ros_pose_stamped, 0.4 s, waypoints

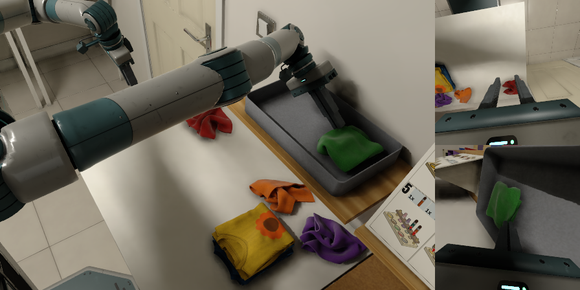R 855 -260 407, 21 -71 -67, -18 65 -74, 3. L 484 274 343, 21 -1 -98, 0 100 0, 40. Base. Camera 176 -716 1115, 37 58 -73, 84 -54 0
right_pose: {position: {x: 0.8549, y: -0.2597, z: 0.4069}, orientation: {x: -0.126, y: 0.906, z: -0.400, w: 0.060}}
right_gripper: {position: 0.0030}
left_pose: {position: {x: 0.4844, y: 0.2740, z: 0.3429}, orientation: {x: 0.001, y: 0.995, z: -0.002, w: 0.104}}
left_gripper: {position: 0.0404}
base: {forward: 0.0000, left: 0.0000, turn_left: 0.000}

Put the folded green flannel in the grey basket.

right_pose: {position: {x: 0.8213, y: -0.2586, z: 0.5369}, orientation: {x: -0.011, y: 0.974, z: -0.197, w: 0.108}}
right_gripper: {position: 0.0000}
left_pose: {position: {x: 0.4842, y: 0.2735, z: 0.3432}, orientation: {x: 0.001, y: 0.995, z: -0.002, w: 0.104}}
base: {forward: -0.0002, left: 0.0002, turn_left: 0.000}
